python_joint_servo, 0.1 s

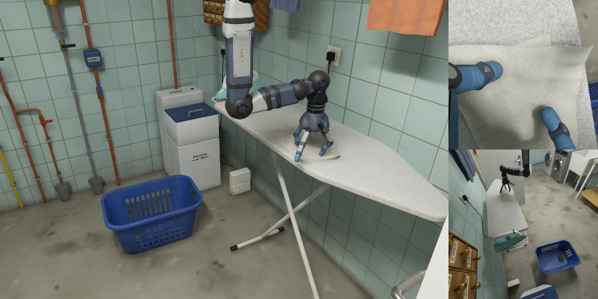R joints 28 -8 118 1 -110 -133, 222 -119 902, 1 0 -100, -24 97 0, 61, tips 0 -38 146, 114 0 129, 0 38 146, -114 0 129. Torso joints 667. Base. Camera -662 -754 1466, 54 70 -47, 79 -62 -2
arm.servo_j([0.493, -0.140, 2.063, 0.017, -1.914, -2.321])
arm.gripper.move(0.061)
arm.move_thumb(0.000, -0.038, 0.146)
arm.move_index(0.114, 0.000, 0.129)
arm.move_middle(0.000, 0.038, 0.146)
arm.move_ring(-0.114, 0.000, 0.129)
torso.move(0.667)
base.move(0.000, 0.000, 0.000)

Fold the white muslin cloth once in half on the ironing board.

arm.servo_j([0.501, -0.139, 2.036, 0.002, -1.896, -2.315])
arm.move_index(0.115, 0.000, 0.129)
arm.move_middle(0.000, 0.039, 0.146)
arm.move_ring(-0.115, 0.000, 0.129)
